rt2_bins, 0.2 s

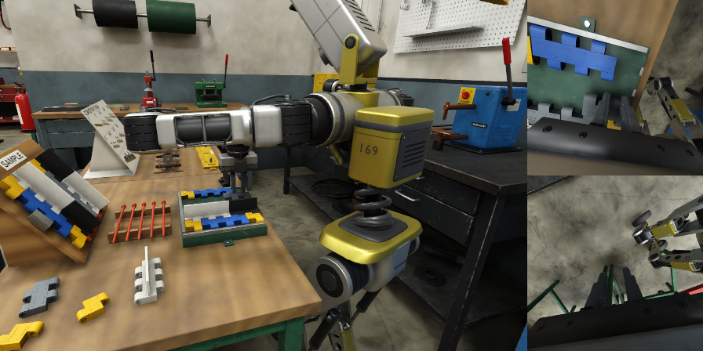R 291 -215 153, 0 0 -100, -91 41 0, 28. L 293 195 56, 0 0 -100, -34 -94 0, 19. Base. Camera -410 651 412, 74 -58 -34, -61 -79 2

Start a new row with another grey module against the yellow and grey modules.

0 128 128 128 128 128 128 191 128 129 126 128 128 128 255 128 128 128
